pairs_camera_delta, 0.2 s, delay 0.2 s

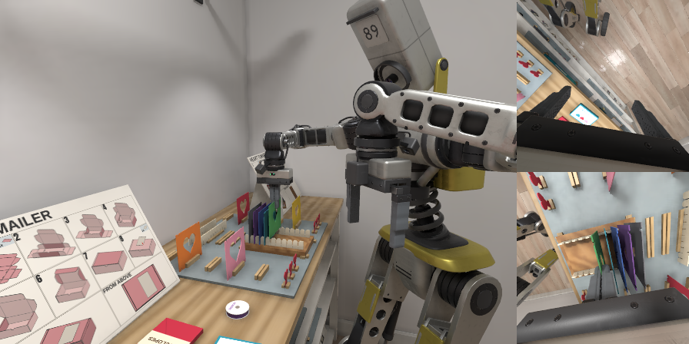R 56 108 1042, 2 98 18, -94 -4 35, 1. L 195 93 533, 2 98 17, 27 16 -95, 110. Base. Camera 441, -2 -98 -17

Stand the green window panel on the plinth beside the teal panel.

R: position x=-1 y=+9 z=+1 grip=-1 | base forward=+0 left=+0 turn_left=+0.0
